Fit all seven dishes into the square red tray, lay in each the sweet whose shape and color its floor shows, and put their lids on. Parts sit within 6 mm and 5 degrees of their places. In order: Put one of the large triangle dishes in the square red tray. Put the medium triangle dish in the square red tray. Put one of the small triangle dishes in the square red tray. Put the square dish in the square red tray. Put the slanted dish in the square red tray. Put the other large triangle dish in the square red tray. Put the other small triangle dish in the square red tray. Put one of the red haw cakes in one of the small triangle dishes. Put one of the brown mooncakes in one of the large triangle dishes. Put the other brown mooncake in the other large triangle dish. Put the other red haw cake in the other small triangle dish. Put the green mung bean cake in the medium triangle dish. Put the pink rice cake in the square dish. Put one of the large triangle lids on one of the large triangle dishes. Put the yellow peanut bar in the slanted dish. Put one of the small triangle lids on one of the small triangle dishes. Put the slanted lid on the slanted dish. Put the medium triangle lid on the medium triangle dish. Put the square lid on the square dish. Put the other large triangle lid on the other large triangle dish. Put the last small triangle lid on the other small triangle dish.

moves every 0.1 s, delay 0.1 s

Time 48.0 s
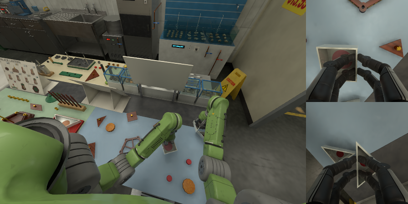C553 R584676333502600501422501563000t518494645i518507646m482507646r482494646e561631259 L521678311500600499471501596000t519505645i518493646m482493646r482506646e466639263

R491496477500481500500 L485495508500489500500
R490497477500482500500 L485494508500489500500
R491496477499482500500 L485495507499490500500
R492496479499484500500 L486495506500491500500
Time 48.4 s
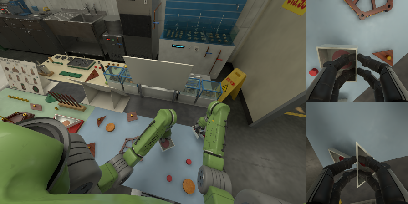C553 R580675323502600501408501540000t518494645i518507646m482507646r482494646e558631250 L514676315501600499456501590000t519505645i518493646m482493646r482506646e464639262

R493497482499486500500 L489496505500492501500
R495498487500489500500 L492497505500493501500
R496498491500493500500 L494498503500495500500
hold
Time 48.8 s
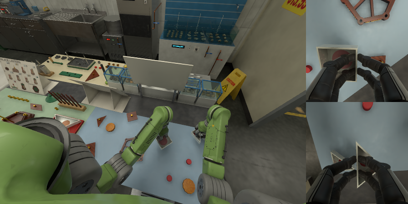C553 R578674318502600502403502524000t518494645i518507646m482507646r482494646e556630244 L511675317500600499448501585000t519505645i518493646m482493646r482506646e463638263

R499500498499499500500
hold
hold
L499499499
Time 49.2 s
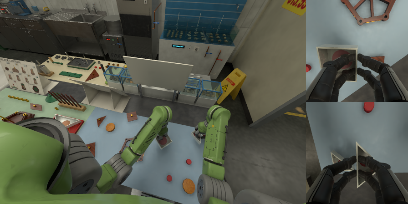C553 R577674317502600501403502523000t518494645i518507646m482507646r482494646e556630244 L510675317500600499447501585000t519505645i518493646m482493646r482506646e463638262

hold
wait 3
B500501500
B499505500
B498510500
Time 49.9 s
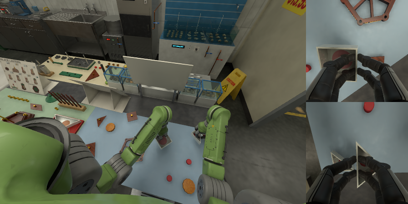C553 R577674317502600501403502523000t518494645i518507646m482507646r482494646e555630244 L510675317500600499447501585000t519505645i518493646m482493646r482506646e462638262

R498499499 B497515500
B496521500
B495526500
B495531500
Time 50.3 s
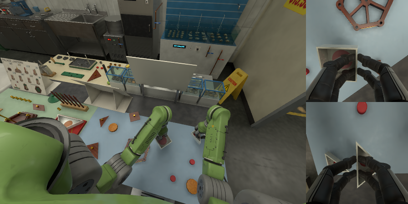C553 R577674317502600501403502523000t518494645i518507646m482507646r482494646e555630244 L510675317500600499447501585000t519505645i518493646m482493646r482506646e462638262

B494536501
B493540501
B492544500
B491549500
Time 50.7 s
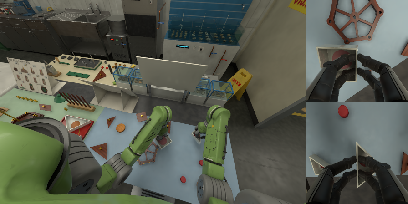C553 R577674317502600501403502523000t518494645i518507646m482507646r482494646e558630244 L510675317500600499447501585000t519505645i518493646m482493646r482506646e465638262

B490553500
B490556500
B489559500
B489563501
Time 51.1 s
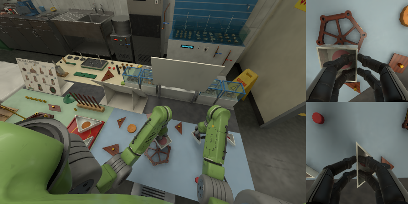C553 R577674317502600501403502523000t518494645i518507646m482507646r482494646e556630244 L510675317500600499447501585000t519505645i518493646m482493646r482506646e463638262

B488565501
B488567501
B487569500
B488570500
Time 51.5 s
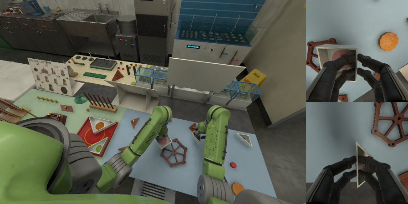C553 R577674317502600501403502523000t518494645i518507646m482507646r482494646e556630244 L510675317500600499447501585000t519505645i518493646m482493646r482506646e463638262

B487571500
B487571501
B487572501
B487572501
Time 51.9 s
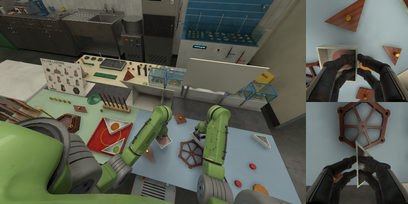C553 R577674317502600501403502523000t518494645i518507646m482507646r482494646e556630244 L510675317500600499447501585000t519505645i518493646m482493646r482506646e463638262

B487571500
B487570500
B488568500
B488567501
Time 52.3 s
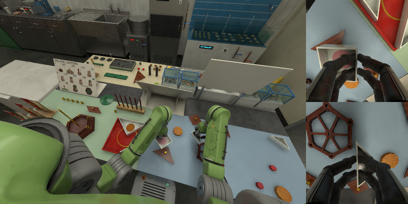C553 R578674317502600501403502523000t518494645i518507646m482507646r482494646e556630244 L511675317500600499447501585000t519505645i518493646m482493646r482506646e464638262

B488565501
B489562501
B490559500
B490556500
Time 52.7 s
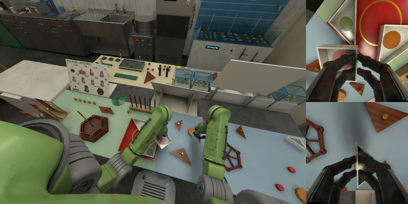C553 R578674317502600501403502523000t518494645i518507646m482507646r482494646e557630244 L511675317500600499447501585000t519505645i518493646m482493646r482506646e464638262

B490553500
B491548500
B492544500
B493540501
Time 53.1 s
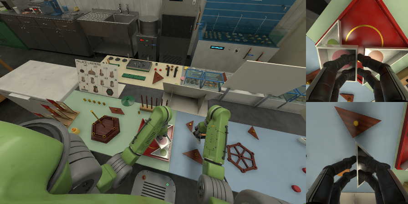C553 R578674317502600501403502523000t518494645i518507646m482507646r482494646e557630244 L511675317500600499447501585000t519505645i518493646m482493646r482506646e464638262

B494535501
Lt500472481i500542466r500461469 B494530500
B495525500
B496520500
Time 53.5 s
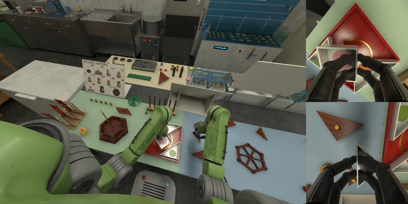C553 R578674317502600501403502523000t518494645i518507646m482507646r482494646e557630244 L511675317500600499447501585000t519505645i518493646m482493646r482506645e464638262

B498515500
B498510500
hold
hold
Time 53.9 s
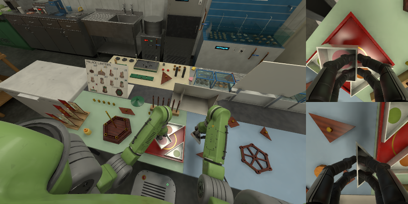C553 R578674317502600501403502523000t518494645i518507646m482507646r482494646e557630244 L511675317500600499447501585000t519505645i518493646m482493646r482506645e464638262

hold
hold
hold
hold
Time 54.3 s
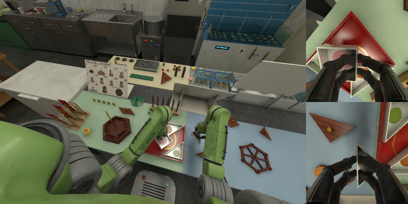C553 R577674317502600501403502523000t518494645i518507646m482507646r482494646e556630244 L510675317500600499447501585000t519505645i518493646m482493646r482506645e463638262

Rt500527482m500459467
hold
hold
hold
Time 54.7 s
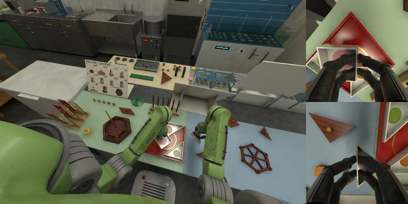C553 R578674317502600501403502523000t518494645i518507646m482507646r482494646e556630244 L511675317500600499447501585000t519505645i518493646m482493646r482506645e463638262

L501501498
L502504496499500499500
L504509494e499502498
L506512493498500498500
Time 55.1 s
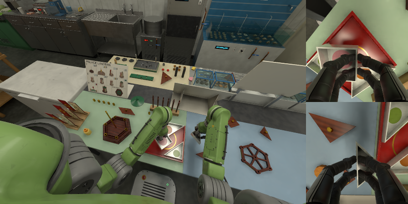C553 R577674317502600501403502523000t518494645i518507646m482507646r482494646e556630244 L512678316501600498448502585000t519505645i518493646m482493646r482506645e463639262

L507514493498501498500
L507513494498501498500
L505510495
L503506496499500499500
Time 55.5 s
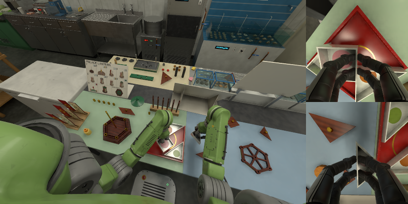C553 R577675317502600501403502523000t518494645i518507646m482507646r482494646e556630244 L515683313503600495448505585000t519505645i518493646m482493646r482506645e463641262

L500503497
hold
hold
hold
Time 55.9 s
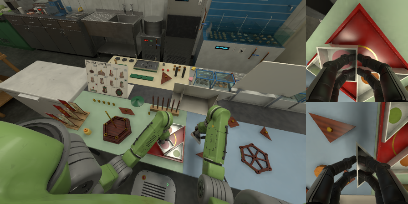C553 R577675317502600501403502523000t518494645i518507646m482507646r482494646e556630244 L515684313503600495448506585000t519505645i518493646m482493646r482506645e463642261

L500501499499500499500
L501503499498501499500
L501506499
L500508499499500499500
L500509498
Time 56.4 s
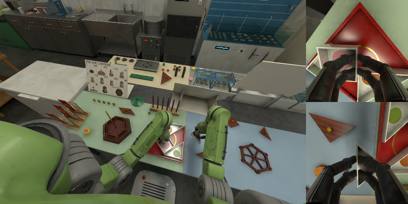C553 R577675317502600501403502523000t518494645i518507646m482507646r482494646e556630244 L515687313504600493449508586000t519505645i518493646m482493646r482506645e463643262

L499510499
L499510499
L499510499
L500510499
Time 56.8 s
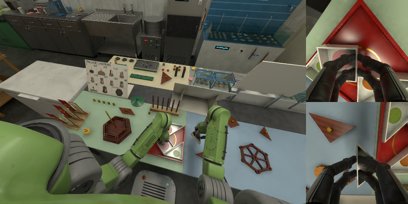C553 R577675317502600501403502523000t518494645i518507646m482507646r482494646e556630244 L515691313504600492449509585000t519505645i518493646m482493646r482506645e462644261

L500509500
L499507500
L499504499
hold
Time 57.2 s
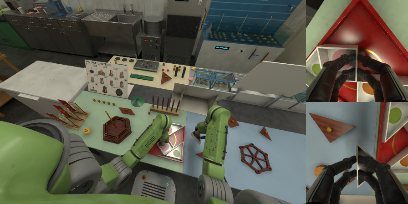C553 R577675317502600501403502523000t518494645i518507646m482507646r482494646e556630244 L515695313504600492449509586000t519505645i518493646m482493646r482506645e462645261

L499500499
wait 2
Lt500478487i500534477m500534478r500468479
Lt500492496i500513494m500513494r500488494
Lt500501500i500500501m500500501r500501500
Lt500501500i500499500m500499500
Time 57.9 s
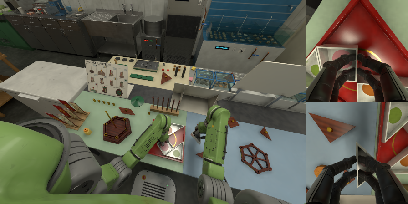C553 R577675317502600501403502523000t518494645i518507646m482507646r482494646e556630244 L515695313505600493449509586000t519507646i518492647m482492647r482507646e462645261

Lt500501500i500499500m500499500r500501500
Lt500501499i500498499m500498499r500501499
Lt500505499i500495499m500495499r500505499
Lt500508500i500493499m500493499r500508500
Li500495500r500507501
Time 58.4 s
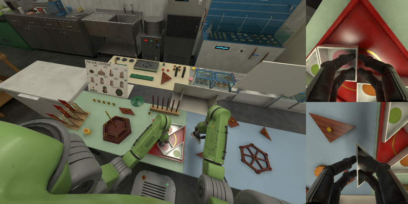C553 R577675317502600501403502523000t518494645i518507646m482507646r482494646e556630244 L515695313505600493449509585009t518512645i518487646m482487646r482512645e462645261

Lm500497500r500504501
Lt500501501
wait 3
R496499499 L499496499
R492499499 L499491499
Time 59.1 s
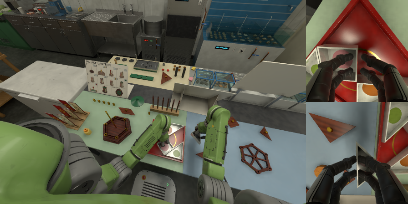C553 R577675317502600501403502523000t518494645i518507646m482507646r482494646e556630244 L515695313505600492449509586016t518516647i518484646m482484646r482516646e462645261

R486500498 L499485499
R481500497 L499479499
R476501496 L495476499
R473501496 L489474500
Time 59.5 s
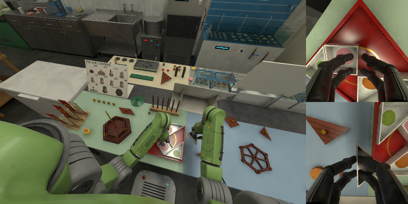C553 R570675317502600501403502523000t518494645i518507646m482507646r482494646e554631242 L514687313505600493449509586016t518516647i518484646m482484646r482516646e462643261

R472502496 L480477501501498501500
R472501496 L473480502501495502500
R471501496 L467482502501493502500
R471502496 L464483502501493501500
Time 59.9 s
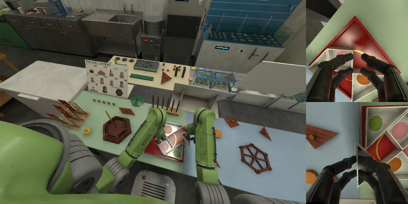C553 R558676315503600501403502523000t518494645i518507646m482507646r482494646e553632239 L504678314504600495444507582016t518516647i518484646m482484646r482516646e459639258

R473502497500500500500 L463484502501494501500
R475503497 L463484503501494502500
R478503499 L463484503501494502500
R481504500 L462485503502494502500
